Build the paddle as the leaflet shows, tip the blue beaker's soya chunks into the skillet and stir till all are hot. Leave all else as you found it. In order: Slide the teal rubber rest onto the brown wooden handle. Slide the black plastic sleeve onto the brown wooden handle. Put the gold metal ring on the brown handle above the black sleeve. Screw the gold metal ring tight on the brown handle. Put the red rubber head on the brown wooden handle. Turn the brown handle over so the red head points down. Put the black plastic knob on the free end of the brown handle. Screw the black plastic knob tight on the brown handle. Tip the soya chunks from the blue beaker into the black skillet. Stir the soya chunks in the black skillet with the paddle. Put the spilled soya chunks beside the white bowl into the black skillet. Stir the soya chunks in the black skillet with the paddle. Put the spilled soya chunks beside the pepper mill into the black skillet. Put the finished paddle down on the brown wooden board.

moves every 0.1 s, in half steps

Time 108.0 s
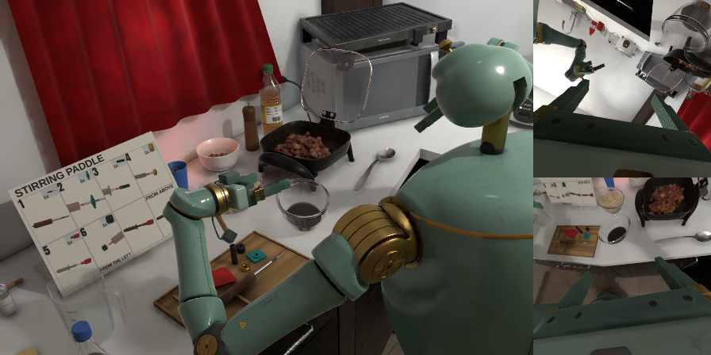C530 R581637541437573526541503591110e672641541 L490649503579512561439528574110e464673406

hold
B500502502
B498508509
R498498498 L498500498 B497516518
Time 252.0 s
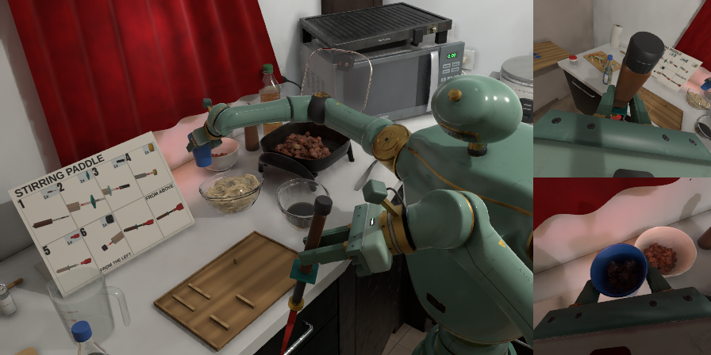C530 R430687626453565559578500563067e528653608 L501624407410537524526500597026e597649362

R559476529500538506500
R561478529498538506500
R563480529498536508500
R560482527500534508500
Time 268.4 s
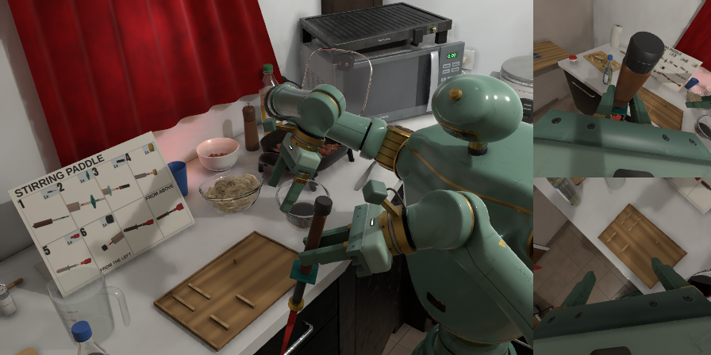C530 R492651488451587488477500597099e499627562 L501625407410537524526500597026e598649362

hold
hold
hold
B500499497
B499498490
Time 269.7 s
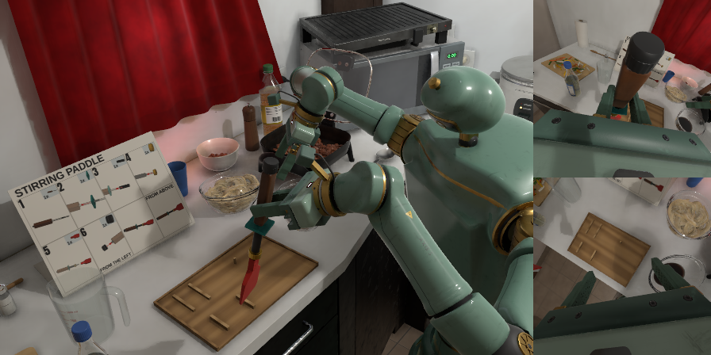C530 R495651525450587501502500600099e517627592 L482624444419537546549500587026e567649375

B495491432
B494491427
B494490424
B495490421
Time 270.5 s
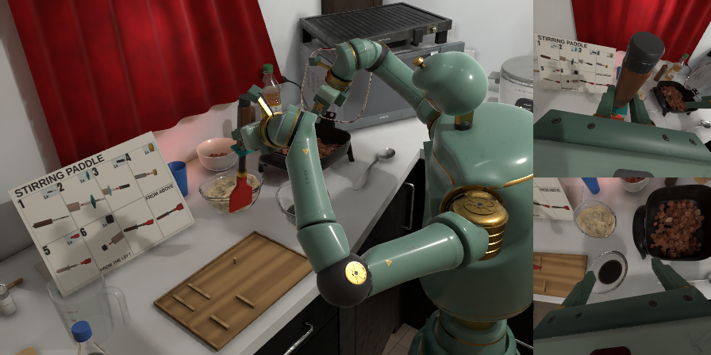C530 R523651587456587524548500588099e572627635 L475625521449537578584500555026e519649419

B494489416
B494490418
B494490420
B494490422
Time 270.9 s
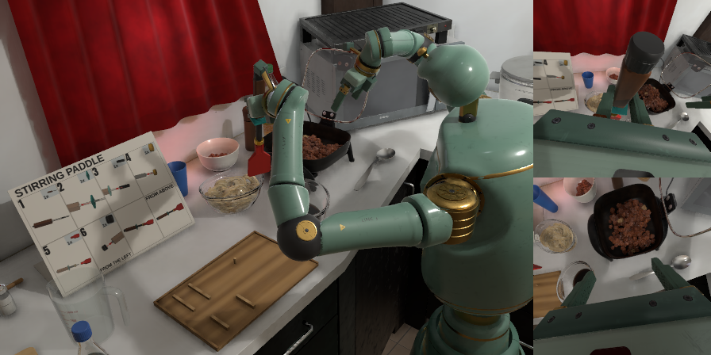C530 R548652612463587534568500574099e608627646 L485625559470537588595500533026e503649450

B495490425
B495491430
B495492435
B496492439
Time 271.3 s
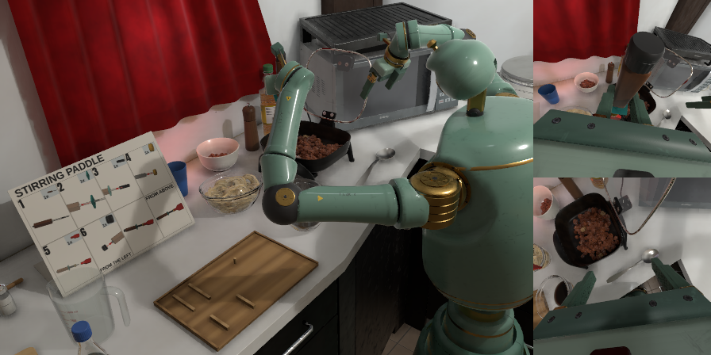C530 R573652627471587541582500558099e640627649 L501625589489537592599500512026e496649480

B496493444
B497494451
B497494457
B497495464
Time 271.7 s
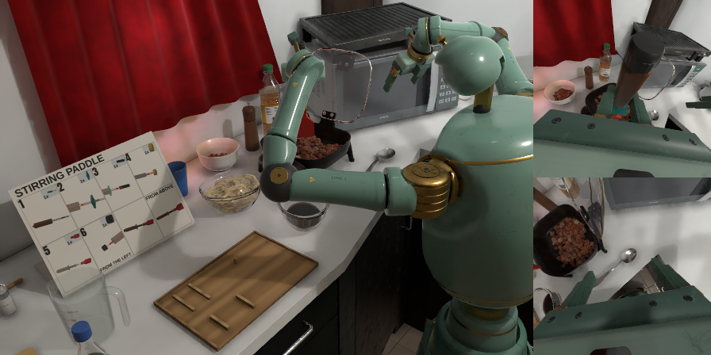C530 R592652635477587545589500546099e663627647 L515625608502537593600500498026e494649501

B498496471
B499497479
B499498486
hold
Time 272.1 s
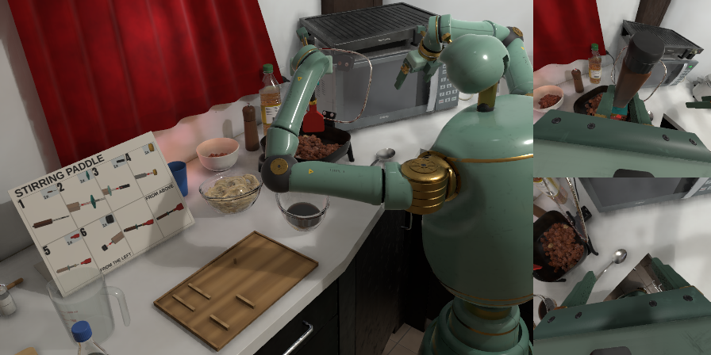C530 R600652638480587546591500540099e673627644 L522625614507537593600500492026e495649511

hold
hold
hold
hold
hold
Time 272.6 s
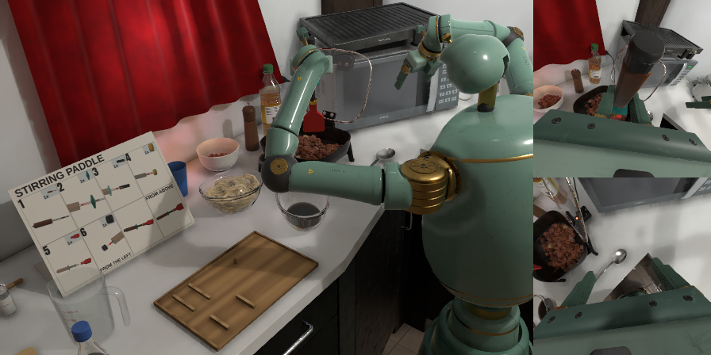C530 R600652637480587546591500540099e673627644 L522625614507537593600500492026e495649511

hold
L496502520496492500500
L493508542490484498500
L491510558486476498500
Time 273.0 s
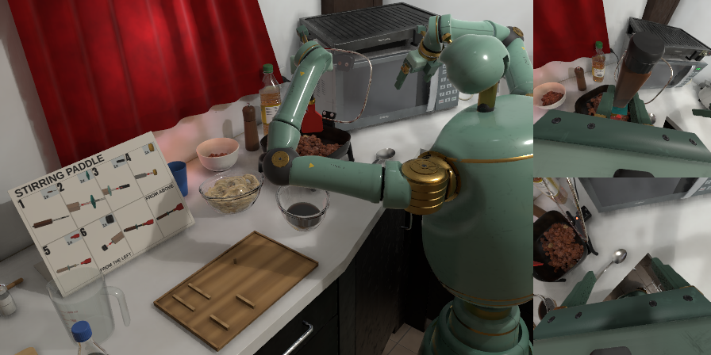C530 R600651637480587546591500540099e673627644 L521626618502540591600499498026e496647516

L489512566484472498500
L487512568484472498500
L487510564484472498500
L491508552488476500500
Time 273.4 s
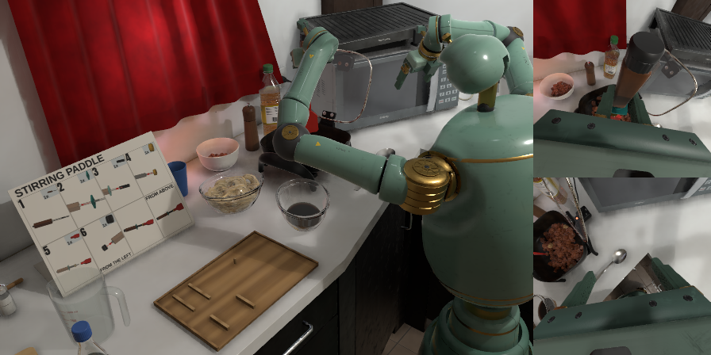C530 R600652637480587546591500540099e673627644 L518629635483553583598499520026e503639530

L495506540492482500500
L496502520496490500500
hold
L500498498500500500500
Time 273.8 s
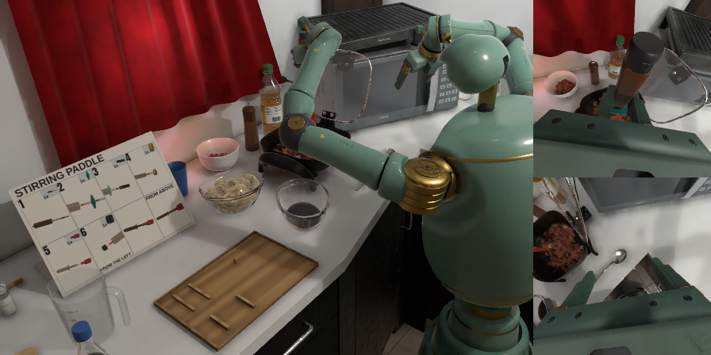C530 R600651637480587546591500541099e673627644 L517630638478555581596500526026e507636536

hold
L500498500500502500500
L490500496500512500500
L478504492500524500500
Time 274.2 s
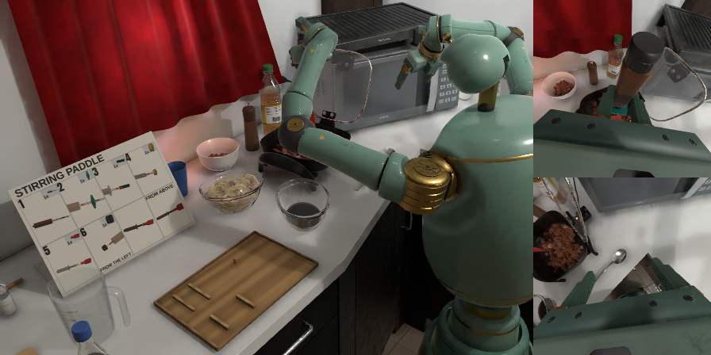C530 R600652638480587546591500540099e673627644 L517630639481555581597500523026e506637535

L468506489498532500500
L466506489498536500500
L466504489500536500500
L466506487500536502500
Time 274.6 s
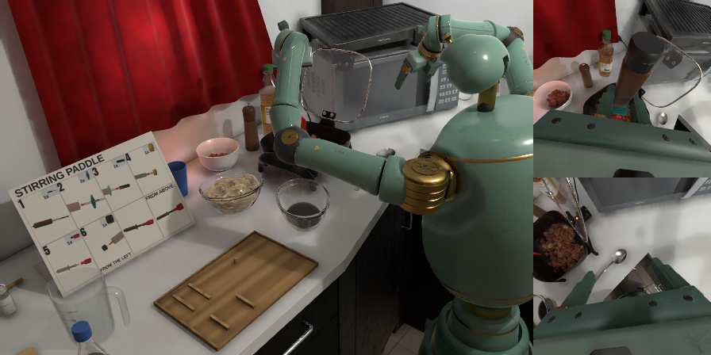C530 R600652637480587546591500541099e673627644 L508632636505557582600500494026e503643532

L464508487498538502500
L464508487498538500500
L466512489498536500500
L470518489500532502500
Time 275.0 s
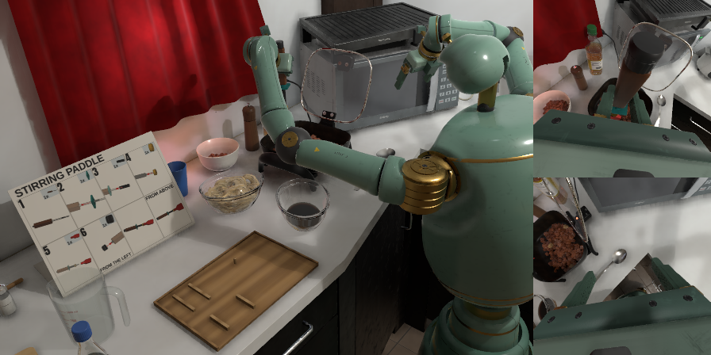C530 R600652637480587546591500540099e673627644 L500635634528558577594500466026e504644535

L480532490500522502500
L488546494500512500500
L494550496
L500550498
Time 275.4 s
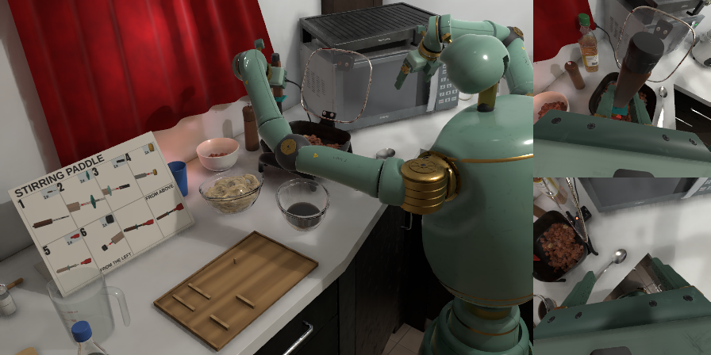C530 R600652637480587546591500541099e673627644 L498645633534558574591500459026e504649535

L506540502
L508528506
L508522506
L506520506
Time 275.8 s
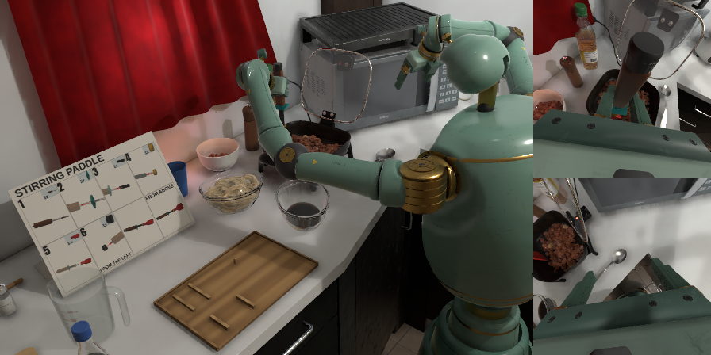C530 R600652637480587546591500540099e673627644 L499652634534558574591500459026e503655534

L504520504
L504516502
hold
L500504498
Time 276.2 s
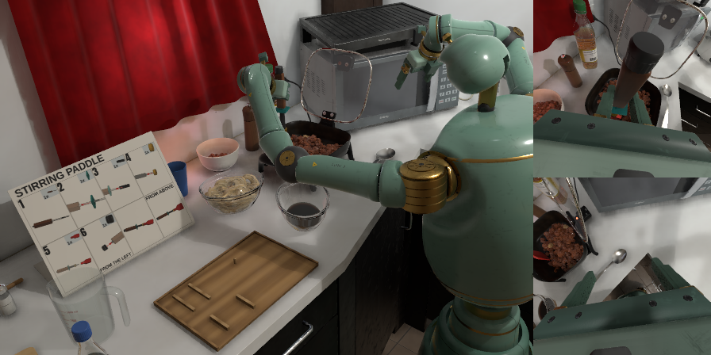C530 R600651637480587546591500541099e673627644 L500654634534557575591500459026e503657534

L500504498498500500500
hold
L498504502498502500500
L494500518498512500500
L491494534498524500500
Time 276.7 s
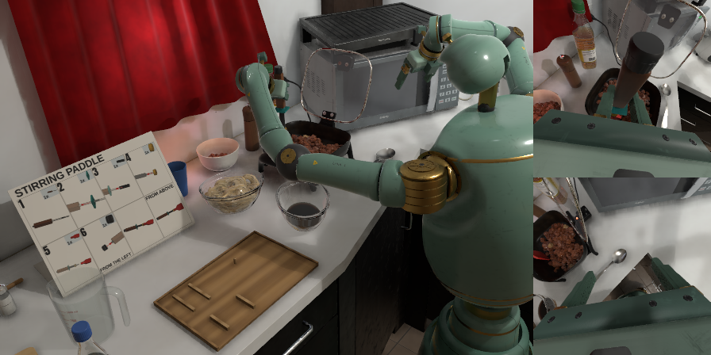C530 R600651637480586546591500540099e673627644 L499654635537558573589499455026e505655537

L499494532
L512496516502498502500
L524496490502500502500
L534496473502514500500
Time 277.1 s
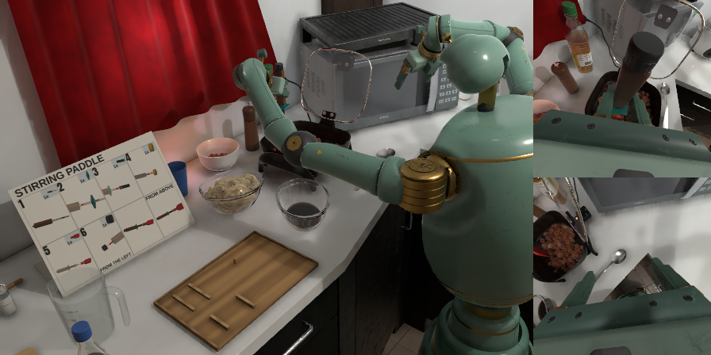C530 R600651637480587546591500541099e673627644 L501653639541558570586500450026e508652542

L537496471500516500500
L540498473500512500500
L541498471500508498500
L541498469
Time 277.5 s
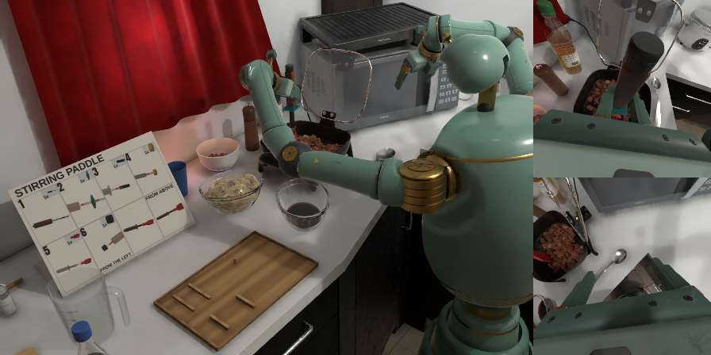C530 R600652638480587546591500540099e673627644 L509653633546558567582501442026e505657537

L541500471498498498500
L540504475496490498500e481514462
L536504485496480500500
L532504495498472500500
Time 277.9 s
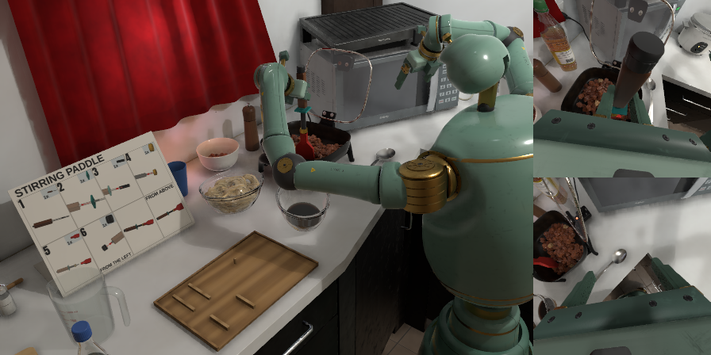C530 R600652637480587546591500541099e673627644 L517653629541558571586501449026e501660529

L526502504498466498500
L522498510500464498500
L518496512500466498500
L516496514500466500500
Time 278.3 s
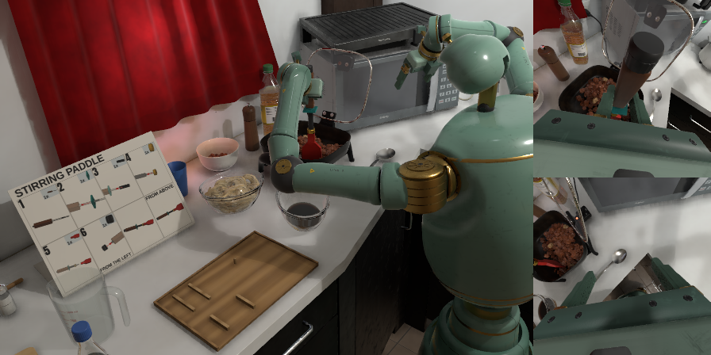C530 R600651637480587546591500540099e673627644 L522653630524558577595500470026e500659527

L514498514500464500500
L516496514502464500500
L516498514502464500500
L516498512500464500500
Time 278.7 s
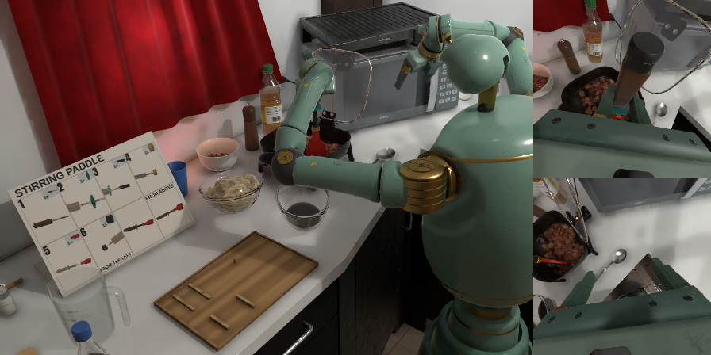C530 R600651637480587546591500540099e673627644 L525653634500558581600500500026e501655530

L516498514500464498500
L516498514502464498500
L518498514502464500500
L518498514500464500500
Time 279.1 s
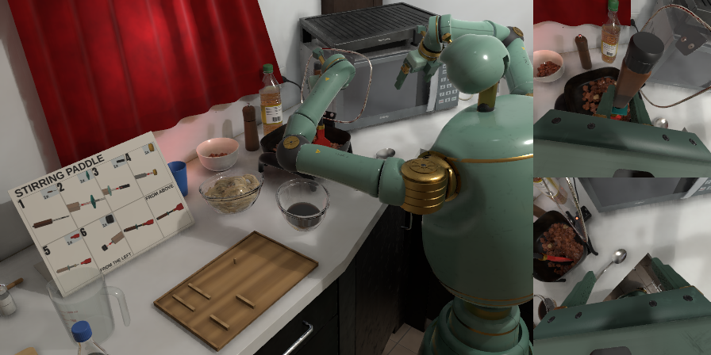C530 R600651637480587546591500540099e673627644 L528653637478558578596500527026e505650537

L516498516500462500500
L514498516502464500500
L514498518502464500500
L514498518502464500500
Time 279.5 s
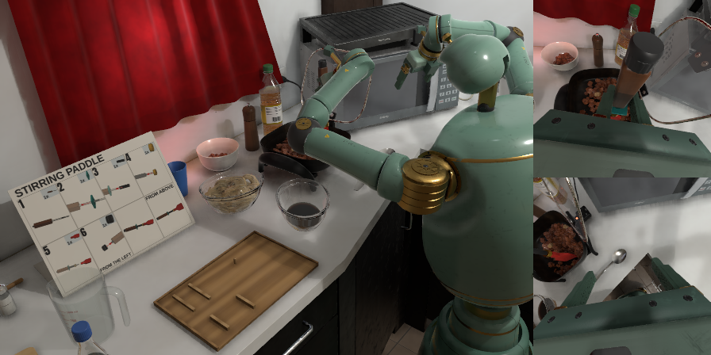C530 R600651637480587546591500540099e673627644 L531653640458559569585500552026e513643547

L510498514502464500500
L506498508502464500500
L494498492500474500500
L478498474500486500500
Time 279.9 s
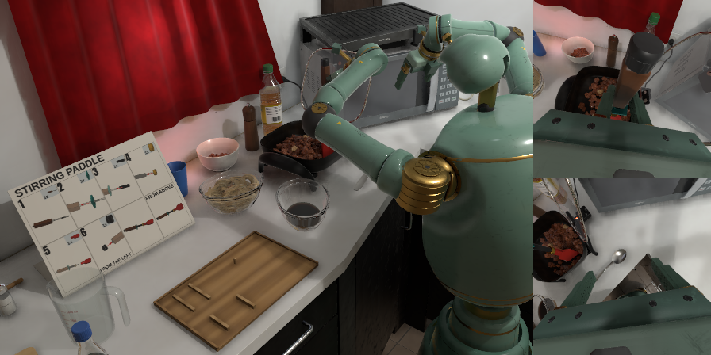C530 R600652638480587546591500540099e673627644 L532653642442558557570500571026e522638554

L467498465502494500500
L465498463
L469498465
L469498467
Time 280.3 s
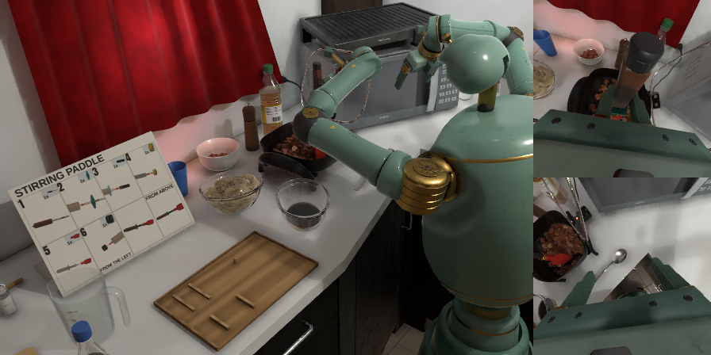C530 R600651637480587546591500541099e673627644 L525653634441558556568499573026e515639548

L467498469500504500500
L465498471500510500500
L466498481500520500500
L470498495500530500500
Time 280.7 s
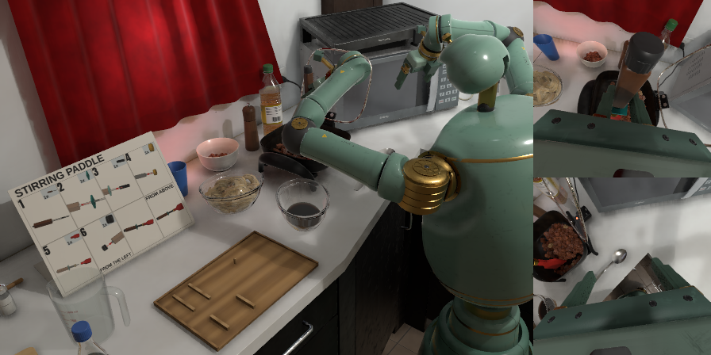C530 R600651637480587546591500541099e673627644 L518653629446558560574499567026e508642539

L474498504500534502500
L478498510500536502500
L476498516500536500500
L472496520502536500500
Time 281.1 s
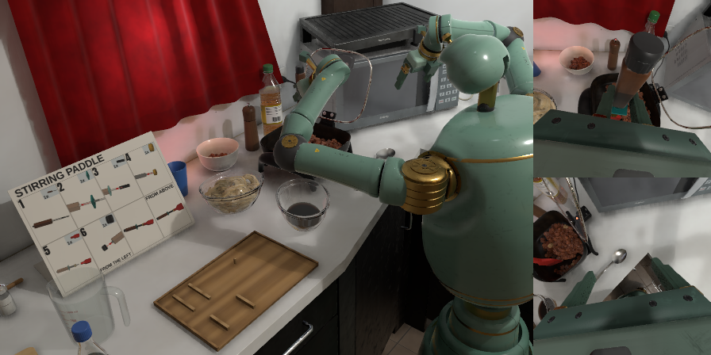C530 R600651637480587546591500541099e673627644 L512653631463559572589500546026e502649532

L468496525502530502500
L466498527502520502500
L467498531
L469498533502494500500
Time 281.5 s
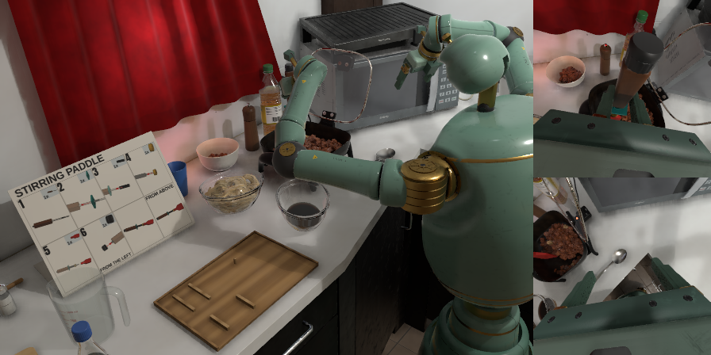C530 R600651637480587546591500540099e673627644 L505653637475559577595500531026e502652532

L471498533502482500500
L470498529502472502500
L480498518502478502500
hold
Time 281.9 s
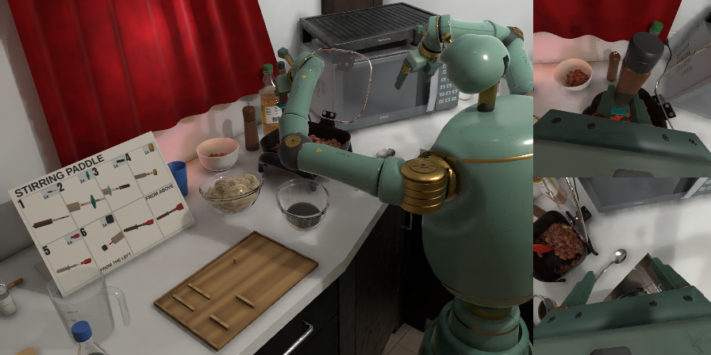C530 R600652638480587546591500540099e673627644 L499653644464559573590500545026e506651539

hold
L500496498
hold
hold
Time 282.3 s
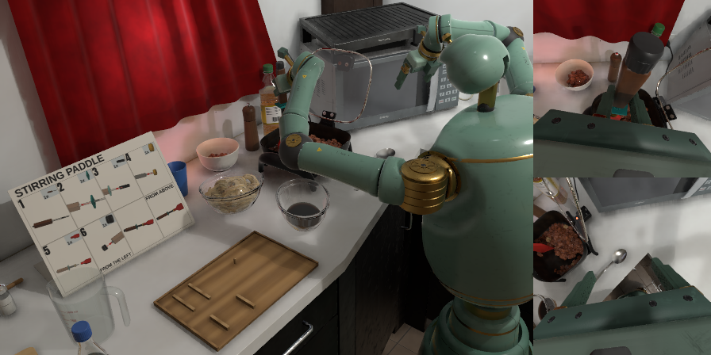C530 R600651637480587546591500541099e673627644 L499653644463558573589500545026e506651539

hold
hold
hold
hold
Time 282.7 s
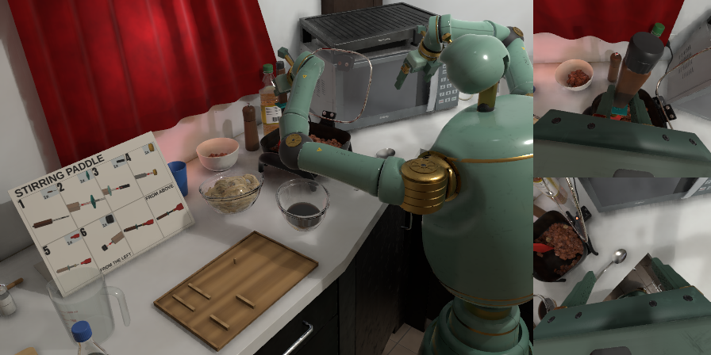C530 R600651637480587546591500540099e673627644 L499653644463558573589500545026e506650539

hold
hold
hold
hold
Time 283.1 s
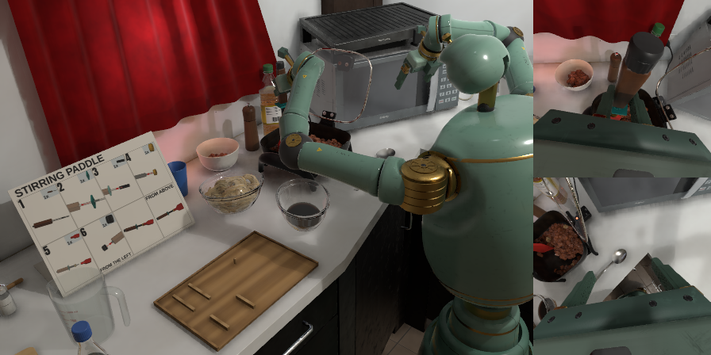C530 R600651637480587546591500540099e673627644 L499653644463558573589500545026e506650539

hold
hold
hold
hold
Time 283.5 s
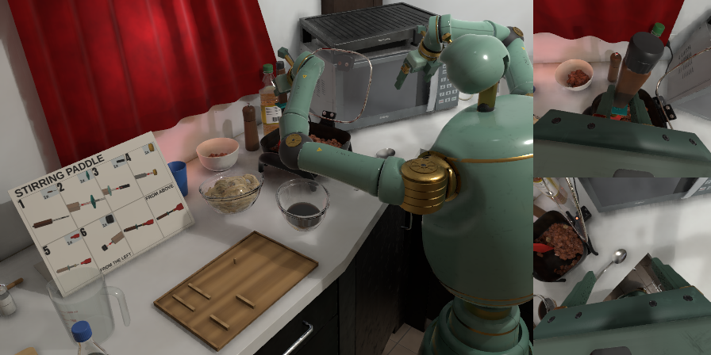C530 R600651637480587546591500540099e673627644 L499653644463558573589500545026e506651539

hold
hold
hold
hold
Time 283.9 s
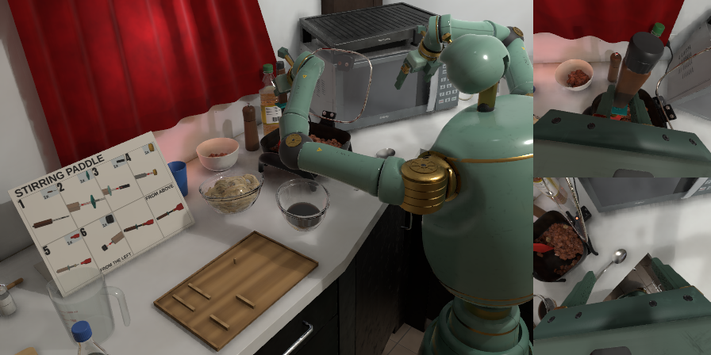C530 R600651637480587546591500540099e673627644 L499653644463558573589500545026e506651539

hold
hold
hold
L504498500
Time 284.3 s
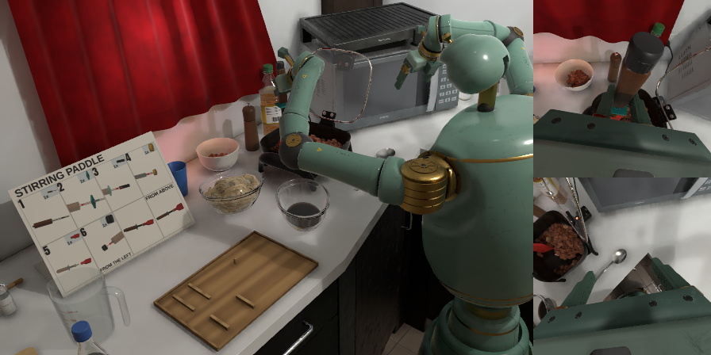C530 R600651637480587546591500540099e673627644 L499653644463558573589500545026e506651539

L520498508
L536498515502498500500
L542498521
L544498523
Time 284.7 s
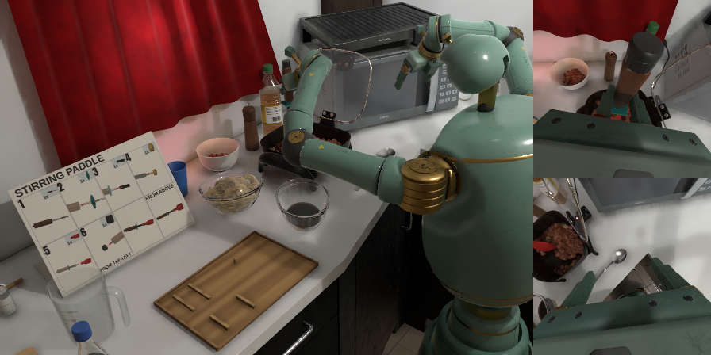C530 R600651637480587546591500540099e673627644 L505653647463558572589500546026e509650542

L542498523500498500500
L542498521
L542498521
L542498521
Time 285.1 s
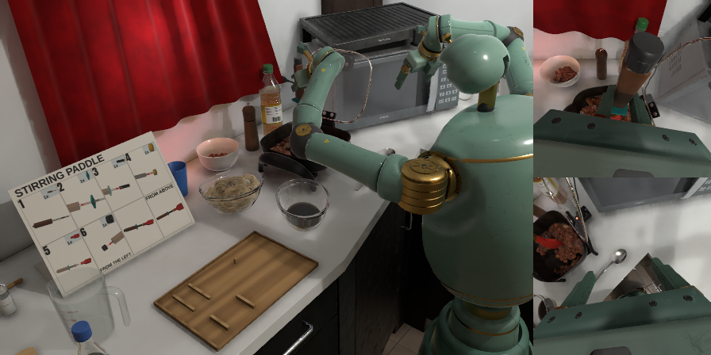C530 R600651637480587546591500540099e673627644 L513653651462558572588500547026e514649548

L544496521
L542496521e522488520
L542498517502510498500
L542500511500522498500
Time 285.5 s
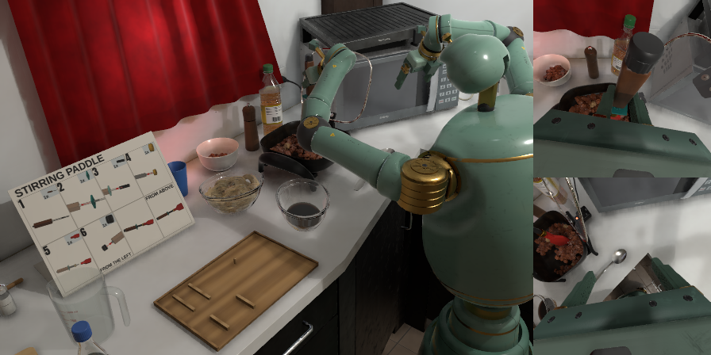C530 R600651638480587546591500540099e673627644 L523653656463558573590501545026e518647553

L534500503500530498500
L524498498502534498500
L518498494502538500500
L520498494502538500500
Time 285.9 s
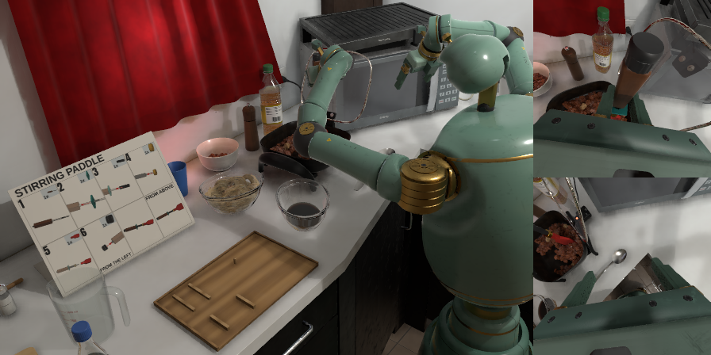C530 R600652637480587546591500541099e673627644 L529653656483558580598500521026e515650550

L518498492500536498500
L516498492500536498500
L514498492500538500500
L512498490500538500500
